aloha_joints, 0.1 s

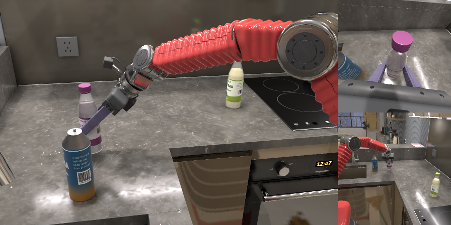R joints -42 37 76 38 33 -57, 570 615 997, 22 65 -72, 95 -30 2, 55. Camera -326 540 1479, 88 -16 -45, -17 -99 1
[-0.728, 0.641, 1.329, 0.667, 0.584, -0.994, 0.43]

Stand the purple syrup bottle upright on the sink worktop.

[-0.750, 0.649, 1.341, 0.712, 0.545, -1.008, 0.36]
